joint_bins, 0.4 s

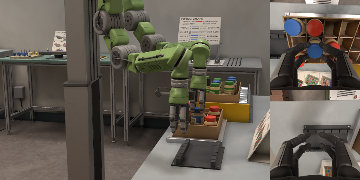R joints 41 -14 40 75 136 125 11, 363 -441 62, 0 -1 -100, 9 100 -1, 24, tips 19 -20 146, 18 20 146, -18 20 146, -18 -20 147. L joints -43 12 25 58 140 119 87, 421 -127 57, -3 1 -100, 10 99 1, 21, tips 19 18 146, 18 -19 146, -18 -20 145, -18 19 146. Torso joints 847. Base. Camera 454 -1881 474, -17 97 -19, 99 17 -1

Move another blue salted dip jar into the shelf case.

128 128 128 128 128 128 128 49 128 128 128 128 128 128 128 128 128 128 128 128 128 132 118 123 136 113 137 12 128 128 128 129 127 128 129 128 128 129 128 129 128 128 128 128
